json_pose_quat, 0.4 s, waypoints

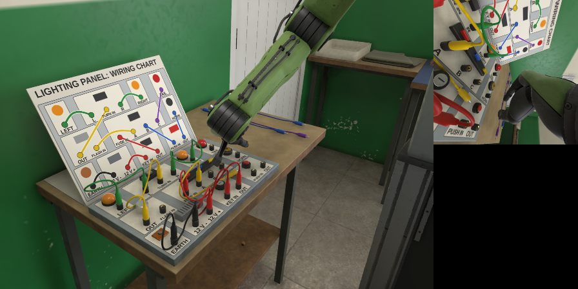R 68 -482 924, -76 11 -64, -17 -99 3, 11, tips 15 28 124, 15 65 125, 6 43 74, -10 40 66. Camera 709 -14 1332, -67 -57 -47, -65 76 1
{"arm": {"position": [0.068, -0.482, 0.924], "rotation": [0.020, -0.903, 0.084, 0.421], "gripper": 0.011, "thumb": [0.015, 0.028, 0.124], "index": [0.015, 0.065, 0.125], "middle": [0.006, 0.043, 0.074], "ring": [-0.010, 0.040, 0.066]}}

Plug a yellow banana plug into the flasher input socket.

{"arm": {"position": [0.126, -0.470, 0.924], "rotation": [-0.006, -0.906, 0.028, 0.421], "gripper": 0.012}}
